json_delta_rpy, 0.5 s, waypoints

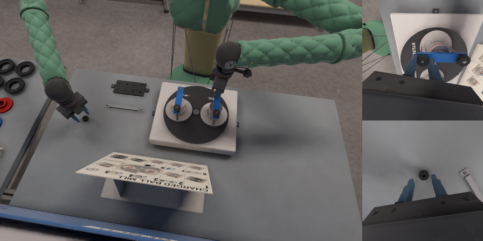R 824 -372 47, 0 0 -100, -93 37 0, 44. L 607 208 182, 0 0 -100, 100 -8 0, 28. Base. Camera 1129 196 903, -43 -12 -89, -28 96 0

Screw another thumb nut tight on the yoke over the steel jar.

{"right": {"position": {"x": 0.2, "y": 0.1, "z": 0.0}, "rotation": {"roll": 0.0, "pitch": -0.2, "yaw": -0.1}}, "left": {"position": {"x": 0.1, "y": 0.1, "z": -0.7}, "rotation": {"roll": 0.0, "pitch": 0.1, "yaw": -59.3}, "grip": 0.00}, "base": {"forward": 0.4, "left": 0.4, "turn_left": 0.0}}
